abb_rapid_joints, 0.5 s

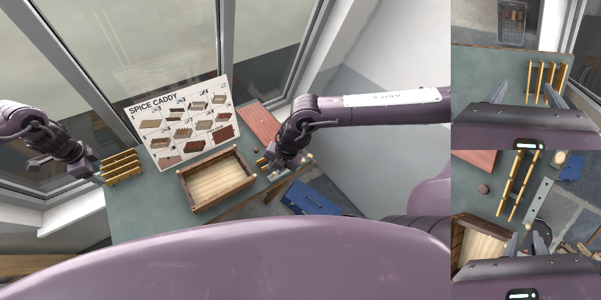R joints 102 58 -125 123 -65 -8 11, 362 -239 138, 0 0 -100, -63 -77 0, 30. L joints 101 70 -120 97 -71 1 46, 442 407 150, 0 0 -100, 94 34 0, 78. Torso joints 836. Base. Camera 122 -11 712, 52 -8 -85, -15 -99 0
T_ROB_R: MoveAbsJ [102.0,57.8,-125.1,123.2,-65.4,-7.7,11.1], vmax, fine, tool0;
T_ROB_R: g_MoveTo 29.6;
T_ROB_L: MoveAbsJ [101.4,70.4,-120.1,96.9,-70.6,1.4,45.9], vmax, fine, tool0;
T_ROB_L: g_MoveTo 78.3;
Set_torso [836.0];
Set_base [0.0,0.0,0.0];

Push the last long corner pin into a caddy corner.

T_ROB_R: MoveAbsJ [98.1,59.6,-124.2,121.6,-64.1,-10.5,7.7], vmax, fine, tool0;
T_ROB_L: MoveAbsJ [101.7,70.5,-120.0,97.1,-70.9,1.4,45.9], vmax, fine, tool0;
Set_torso [834.0];
